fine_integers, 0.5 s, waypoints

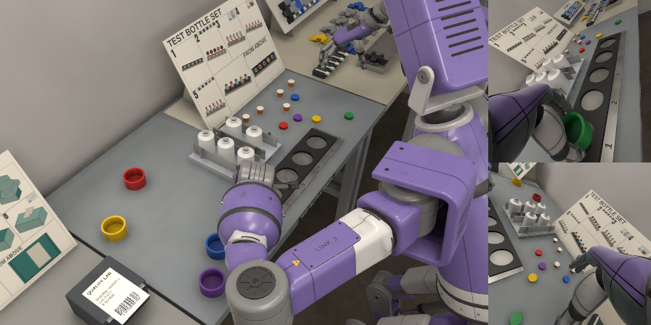R 449 -344 162, 0 -1 -100, 87 50 0, 96, tips 15 -12 123, 24 105 124, 6 106 125, -10 40 66. L 413 171 52, 0 1 -100, -71 71 1, 51, tips 16 -11 125, 24 -77 125, 6 -76 126, -10 -43 56. Base. Camera -17 792 922, 42 -58 -70, -81 -58 -1
44872,-34431,16170,15710,27171,-67,9600,1503,-1228,12299,2376,10539,12434,614,10630,12534,-1006,4035,6595,41290,17086,5161,12029,-29008,-100,5086,1554,-1059,12460,2394,-7665,12528,602,-7625,12570,-998,-4278,5589,0,0,0

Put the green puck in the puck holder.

44857,-34403,16173,15710,27169,-61,9600,1492,-1200,12307,2381,10544,12432,543,10631,12533,-1004,4035,6586,41397,16914,4026,11966,-29063,-117,3589,1639,-3168,12177,2278,-6541,12341,591,-6536,12316,-995,-4283,5579,-17,18,2
